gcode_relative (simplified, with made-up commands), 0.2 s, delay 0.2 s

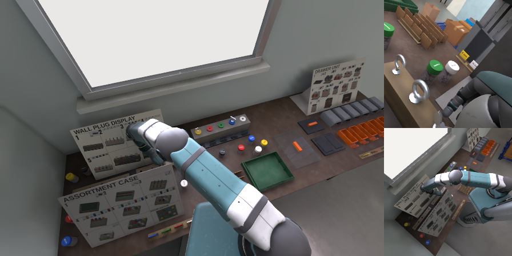R 338 421 67, 10 -8 -99, -65 -76 0, 14, tips 15 26 125, 15 68 125, 7 44 75. Base. Camera 11 189 910, 56 12 -82, 21 -98 0

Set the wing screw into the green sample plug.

G91 G1 X-1.2 Y0.8 Z-1.0 A0.0 B0.0 C0.0 S5.1
M100 (thumb) 0.1 1.3 0.1
M100 (index) 0.0 -2.5 -0.6
